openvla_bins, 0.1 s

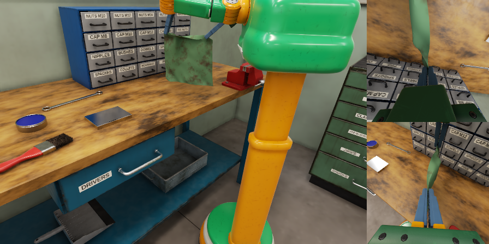R 107 -379 1012, -72 51 47, 24 -45 86, 3. L -78 -423 1071, -30 78 54, -40 42 -82, 2. Camera 1293, 4 -88 -48

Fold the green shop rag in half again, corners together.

127 131 127 128 128 128 14 126 131 127 128 128 128 6
